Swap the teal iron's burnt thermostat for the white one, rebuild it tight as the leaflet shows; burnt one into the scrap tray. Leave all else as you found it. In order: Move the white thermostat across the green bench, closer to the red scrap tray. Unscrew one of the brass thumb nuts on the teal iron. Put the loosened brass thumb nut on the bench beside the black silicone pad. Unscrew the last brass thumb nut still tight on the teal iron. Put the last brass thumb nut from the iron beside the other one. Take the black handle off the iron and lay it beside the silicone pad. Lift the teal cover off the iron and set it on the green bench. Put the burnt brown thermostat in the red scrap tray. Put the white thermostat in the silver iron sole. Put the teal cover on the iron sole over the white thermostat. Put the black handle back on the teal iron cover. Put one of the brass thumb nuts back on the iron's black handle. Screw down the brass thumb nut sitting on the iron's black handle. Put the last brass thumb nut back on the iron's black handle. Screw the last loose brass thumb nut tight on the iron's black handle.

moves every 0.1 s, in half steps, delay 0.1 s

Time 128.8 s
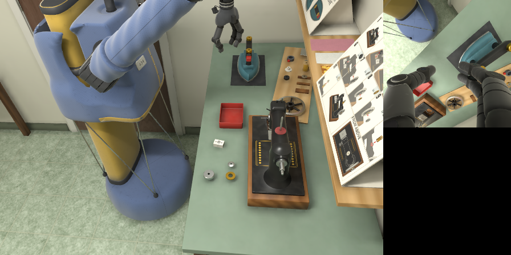C544 R525702587500600500578500562052t500462677i515536678m485536678e498586483

hold
hold
R501498497t500501500i500499500m500499500 B500500500
R513498509500502500500t500506500i500495500m500495500
R527496521500504500500
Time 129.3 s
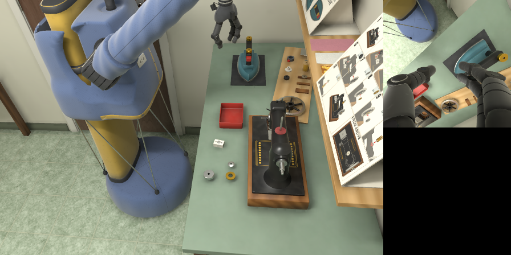C544 R526702591500600500578500563049t500464677i515534678m485535678e500587487

R546498528500506500500t500501500i500499500m500499500
R559498529500508500500t500508498i500494499m500494499
R564500530500508500500t500501500i500499500m500498500e519508538
R560502528501508497500t500506498i500496499m500496499e516506537
R550502523501508497500t500498501i500501501m500501501
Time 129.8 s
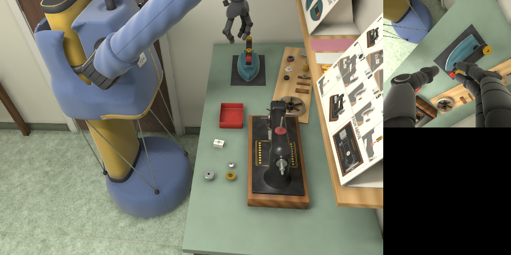C544 R541702597499600500582500557037t500470676i515529678m485529678e504588496

R541502519501506497500
R530510514499506498500t500497501
R521518510499506498500
R513520509
R505516504502504499500
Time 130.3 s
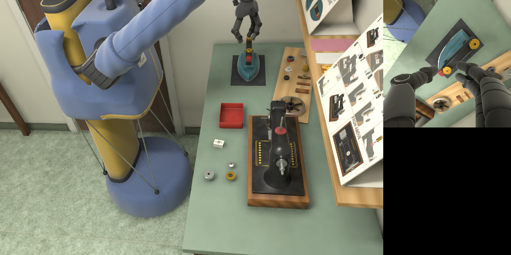C544 R549705601500600500585500553040t500468677i515530679m485531678e508592501

R499512503
R498506501499502498500
R497502502
R497502502
hold
